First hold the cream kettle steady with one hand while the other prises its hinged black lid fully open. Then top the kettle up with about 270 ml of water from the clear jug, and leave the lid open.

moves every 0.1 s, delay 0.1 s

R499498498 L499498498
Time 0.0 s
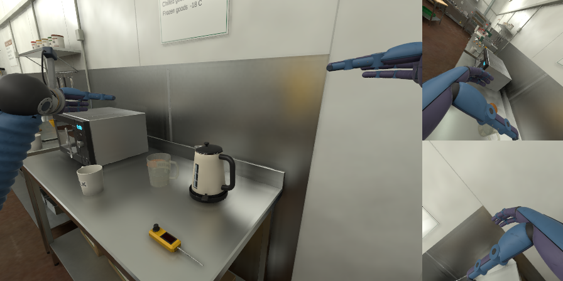C517 R575494357448505585585489552117t515473639i523611642m506611642r489611637e688524247 L414518405546513588589487456116t515527639i523389642m506389642r489389637e364614309

Lt500501499i500498499
Lt500507496i500491495m500495497r500498499
L499499499t500515491i500487491m500489493r500490495
Lt500517488i500486489m500486490r500487491
Lt500515488i500485488m500485489r500485489
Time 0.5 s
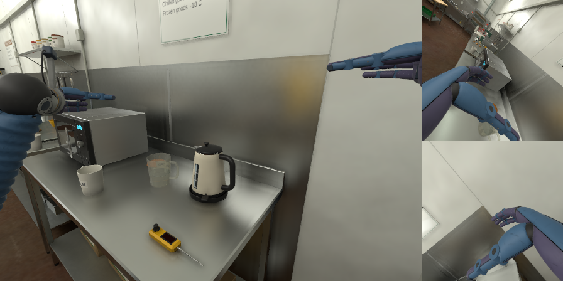C517 R575494357448505585585489552117t515473639i523611642m506611642r489611637e688524247 L414518405546513588589487456116t515538632i523378635m506381637r489382634e364614309

Lt500508492i500489492m500489492r500485488
Lm500491494r500491493
Lr500495496
hold
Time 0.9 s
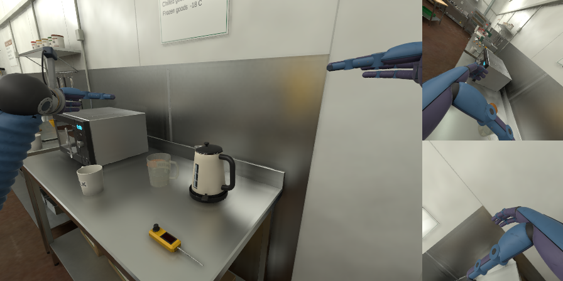C517 R575494357448505585585489552117t515473639i523611642m506611642r489611637e688524247 L414518405546513588589487456116t515549622i523366625m506366626r489366621e364614309

Lr500499499
Rr500488501
Rr499450491
Ri501500500r500428464
Rr502441437
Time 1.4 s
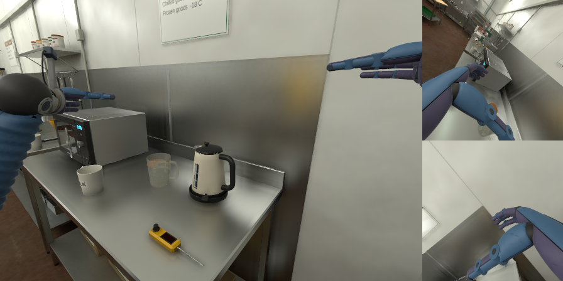C517 R575494357448505585585489552117t515473639i523611642m506611642r489574633e688524247 L414518405546513588589487456116t515549622i523365625m506365625r489365620e364614309

Rr502474447
hold
Rr501500492
hold
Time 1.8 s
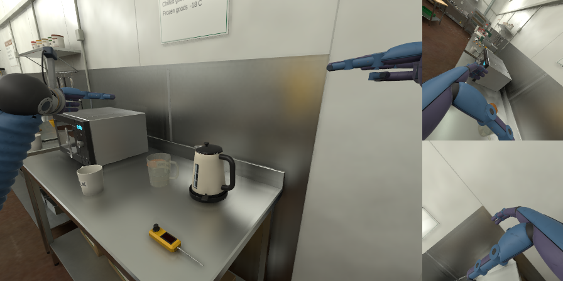C517 R575494357448505585585489552117t515473639i524611642m506611642r491532572e688524247 L414518405546513588589487456116t515549622i523365625m506365625r489365620e364614309

Le492495495
Le478486488
Le469478483
Le468475481
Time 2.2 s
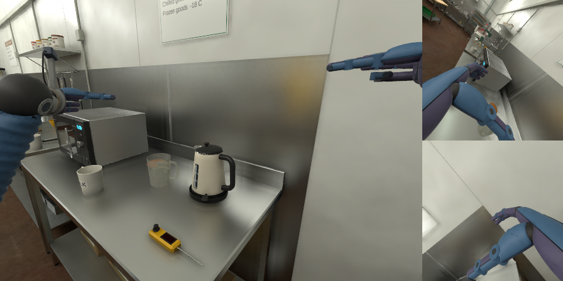C517 R575494357448505585585489552117t515473639i524611642m506611642r491532570e687524247 L414518405546513588589487456116t515549622i523365625m506365625r489365620e357609305

Le470473481
Le472472481
R499499499 Le474472481
Le476471481
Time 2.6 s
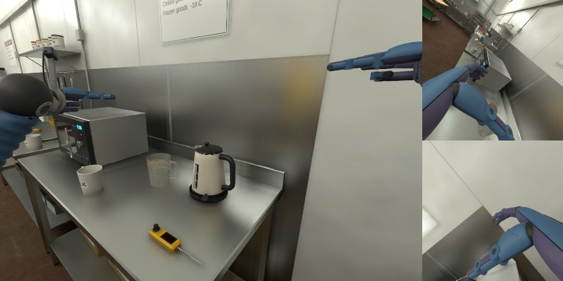C517 R575494357448505585585489552117t515473639i524611642m506611642r491532570e688525247 L415518405546513588589487456116t515549622i523365625m506365625r489365620e345597297

Le478471482
Le485480487
hold
hold
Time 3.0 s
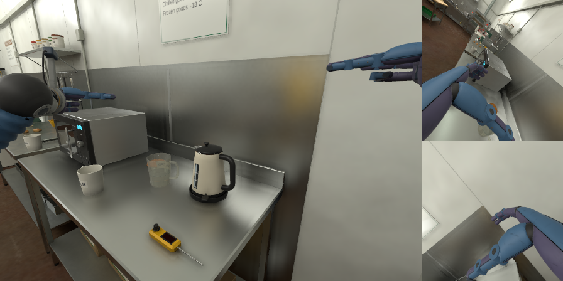C517 R575494357448505585585489552117t515473639i524611642m506611642r491532570e688524247 L414518405546513588589487456116t515549622i523365625m506365625r489365620e339589292

hold
hold
hold
R509506507503499504500t500503501i500497500m500497500 L509508504501504500500
R519515516505497508500t500506502i500493500m500493500 L518519511501508500500
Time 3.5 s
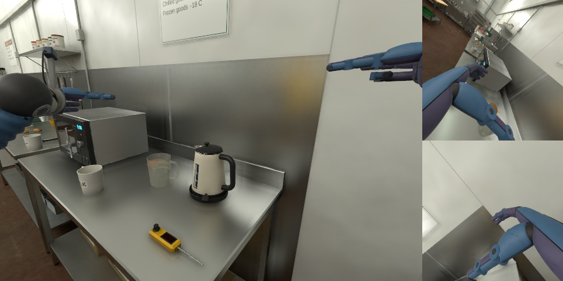C517 R576494357448504585585489552117t515473639i524610642m506611642r491532570e689528249 L415518405546513588589487455116t515549622i523365625m506365625r489365620e339590292

R525522524506496510500t500509502i500491500m500490500 L524526516501509501500e507519503
R524522525506496510500t500511502i500490500m500490500 L525524516502509501500e507517503
R522523525507495511500t500510503i500490500m500490500 L525524515502510501500e506517502
R520525529507494512500t500509502i500490500m500490500 L526527516502512500500e509520504
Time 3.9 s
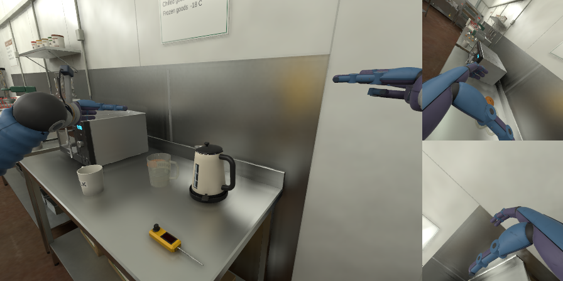C517 R585503367444490582583497556100t515484641i524599642m506599642r491532570e693564261 L425528411557512581582489444116t515549622i523365625m506365625r489365620e342597293

R519528534506493513500t500511500i500490500m500489500 L528530518502513500500e511522505
R513531540505492513500t500511499i500489500m500489500 L531533520502513500500e513522506
R506533544503491512500i500489500m500489500 L533535521502514501500e514521507
R496531545501490509500t500502500i500489500m500490500e487535518 L534536522503514501500e516520509
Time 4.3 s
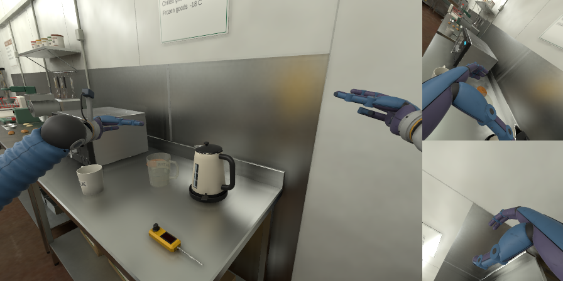C517 R591515382439473574576507565072t515498643i524585642m506585642r491532570e688592268 L439542419571511570570491429116t515549622i523365625m506365625r489365620e347605296

R488529544499489507500t500503498i500495500m500495500e480543531 L534537523502514501500e516518510
R477525543496490504500t500505499i500496500m500495500e477536539 L535536523502515500500e517515512
R469522541494490502500t500505500e478522542 L535536523502515500500e517511512
R463517536493491499500t500503500e473520546 L534535522503514501500e517506514
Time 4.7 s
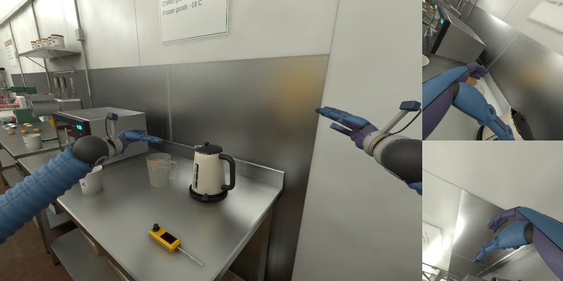C517 R585527401431470566564515575061t515501643i524576642m506576642r491532570e680605282 L454558429584510553554494416116t515549622i523365625m506365625r489365620e353611300

R460515533491492496500t500504500e471516548 L534535522502514501500
R456512531490492493500t500505501 L535535522502514501500
R454509529489493492500t500501500i500499500 L535534522502514501500
R453508527488494490500t500505501i499497499m500498499r500500499 L531530520502512501500
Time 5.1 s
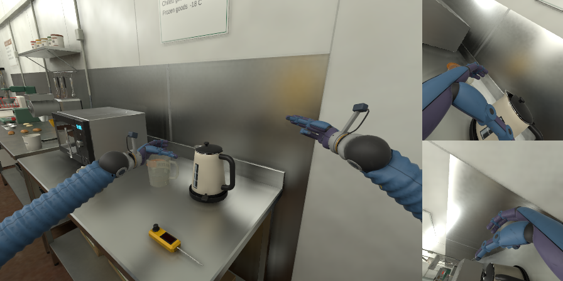C517 R567535415422482560556521580054t515506644i524575642m506575642r491532570e669608301 L470573437593510535535498407116t515549622i523365625m506365625r489365620e359609306

R451507525488495488500t500502500i500499500m501500500r500499500 L524524516501509500500
R450505523487496487500i500501500m500501500r500500501 L513513509501505500500e506482512
R450505522486497486500r500500501 Le501487506
R452503520487498485500 Le501495503
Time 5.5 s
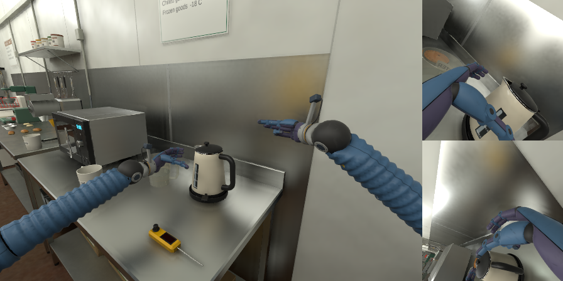C517 R547540426417505556555527579052t515508644i524575642m506575642r491531571e655603321 L479582443597510524524500403116t515549622i523365625m506365625r489365620e361603311

R455504519487499484500
R458503518487500483500e463468541
R461503516488501483500 L500498499
R464502514489502483500
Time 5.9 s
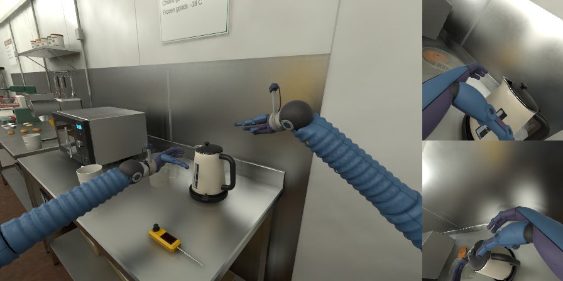C518 R529544434421533551560528575052t515508644i524575642m506575642r491531571e639590338 L479582443596510525525500403116t515549622i523365625m506365625r489365620e362603311

R465502513489502484500
R467502513489503483500
R470502512489504483500
R472502511490504483500
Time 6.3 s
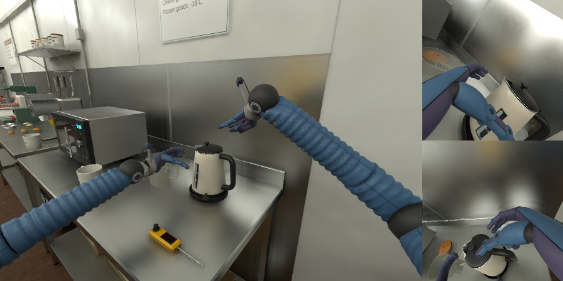C518 R516548440433559546569524569053t515508644i524575642m506575642r491531571e622578350 L479582443596510525525500403116t515549622i523365625m506365625r489365620e362603311

R475503510491504483500
R477504509491505483500e462463516
R480504509491505483500e468453511
R483503508492505483500e471445507
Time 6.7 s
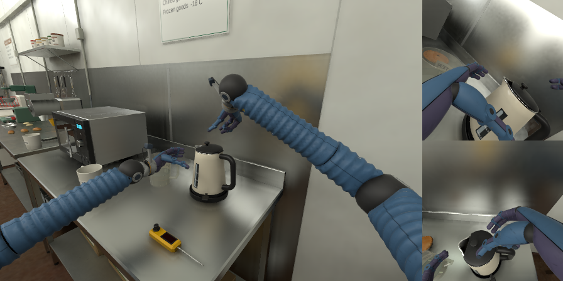C518 R507551444453579540577516561053t515508644i524575642m506575642r491531571e607562356 L479582443596510525525500403116t515549622i523365625m506365625r489365620e362603310

R486503508492506483500e469448505 Le502500502
R489503507493505484500e468457503 Le502501502
R491502505495504487500e471465502
R496500503497503492500e481482501
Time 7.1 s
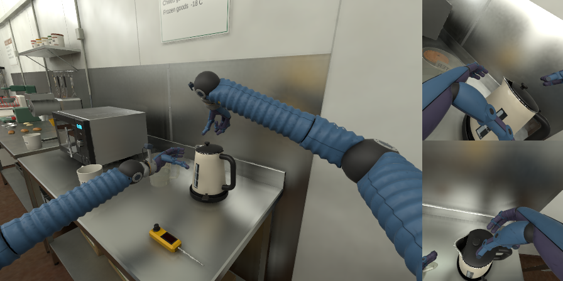C518 R503554447475591533584503555053t515508644i524575642m506575642r491531571e596542357 L479582443596510525525500403116t515549622i523365625m506365625r489365620e363604311

R500499500e490493501
Re496501501
hold
R501498499
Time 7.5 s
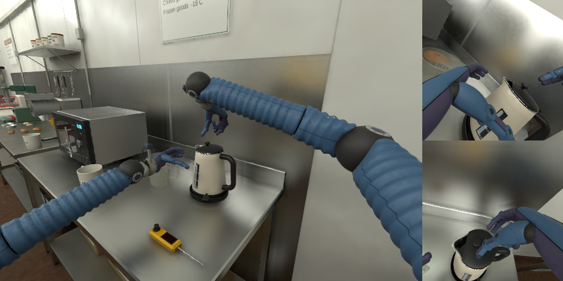C517 R502555448480593532585500553053t515508644i524575642m506575642r491531571e595540357 L479582443596510525525500403116t515549622i523365625m506365625r489365620e363604311

hold
L501498498
R501497498 L502497497
hold
L502497498
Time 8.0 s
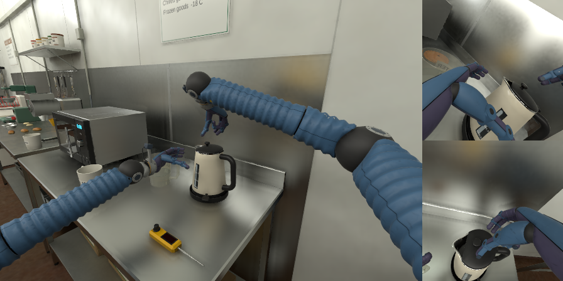C517 R502554448480593532585500553053t515508644i524575642m506575642r491531571e595540357 L480582442596510525525500403116t515549622i523365625m506365625r489365620e363604310

hold
hold
R500503501 L509502500i500501501m500501501r500500501
R500507503 L518505503t500497504i500504504m500504504r500504504
R500510504 L527508505t500496503i500503501m500502500
